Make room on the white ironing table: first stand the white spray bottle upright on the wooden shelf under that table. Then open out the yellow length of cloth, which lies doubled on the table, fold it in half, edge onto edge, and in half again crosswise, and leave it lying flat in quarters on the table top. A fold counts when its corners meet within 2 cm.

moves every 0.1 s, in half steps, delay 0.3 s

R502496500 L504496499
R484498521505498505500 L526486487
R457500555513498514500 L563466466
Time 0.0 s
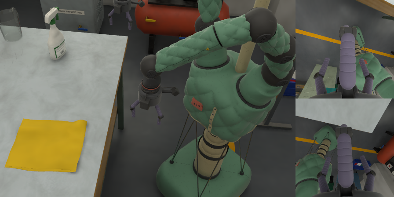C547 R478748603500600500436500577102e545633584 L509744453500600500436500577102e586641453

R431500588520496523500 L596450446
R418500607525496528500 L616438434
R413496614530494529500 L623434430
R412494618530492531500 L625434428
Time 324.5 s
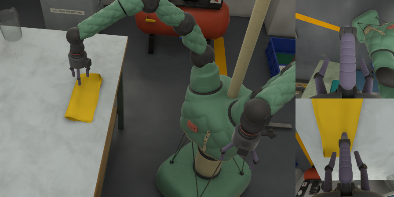C547 R432782542498600501413499451063e511689566 L586746409500600500436500577102e654668462

hold
hold
hold
R504518501
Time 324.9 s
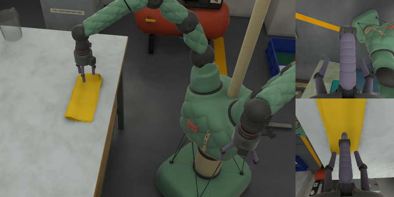C547 R436782545500600500409500459063e514688568 L586746409500600500436500577102e654668462

R505538503
R508552509
R508548513
R508536521
R507524525
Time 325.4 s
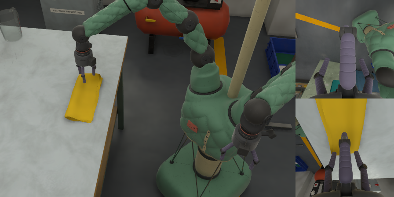C547 R436787545500600500409500459063e513689568 L586746409500600500436500577102e654668462

R507516527
R507514525
R507514525
R504516522
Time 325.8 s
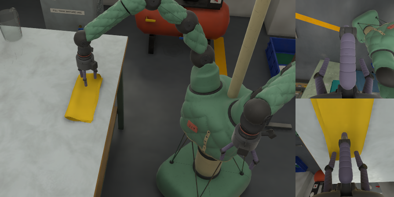C547 R437792548500600500409500459063e512690569 L586746409500600500436500577102e654668462

R503516518
R504518511
R504520509
R503518508
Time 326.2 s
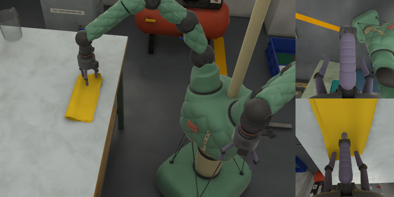C547 R437795552500600500409500459063e512691571 L586746409500600500436500577102e654668462

R503512506
R502506502
hold
hold
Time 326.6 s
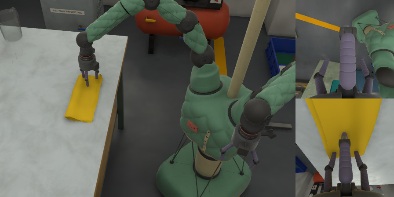C547 R438798553500600500409500459063e511692571 L586746409500600500436500577102e654668462

hold
R502492500
R502486500
R502480500
R502478502
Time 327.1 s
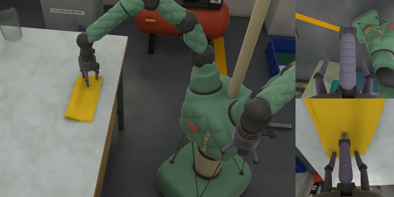C547 R438798553499600500409500459063e511692571 L586746409500600500436500577102e654668462

R502476502
R502474502
R502464500
R502454500
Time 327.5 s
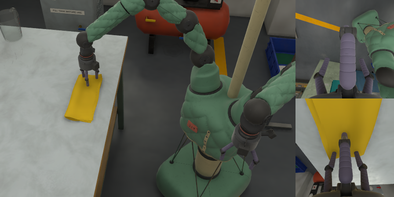C547 R438796553500600500409500459063e512691571 L586746409500600500436500577102e654668462

R502444500
R502442502
R502456500
hold
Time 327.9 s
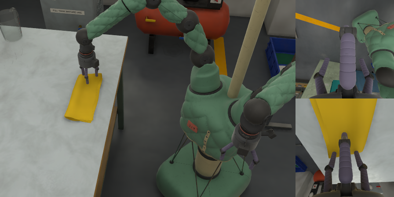C547 R438790553500600500409500459063e514689571 L586746409500600500436500577102e654668462

hold
R502494500
hold
hold
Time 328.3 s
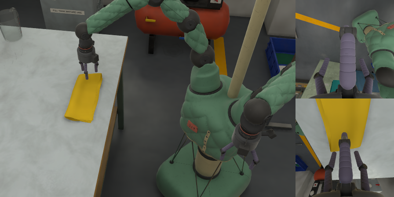C547 R438785553500600500409500459063e515687571 L586746409500600500436500577102e654668462

R501514492
R497532484
R496546478
R496550478
R499542486
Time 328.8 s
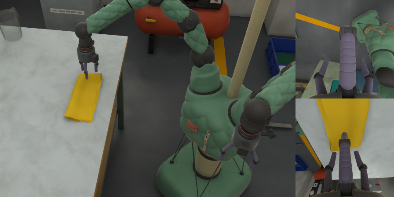C547 R438786553500600500409500459063e515688571 L586746409500600500436500577102e654668462

R503534495
R507524503
R508520509
R508514511
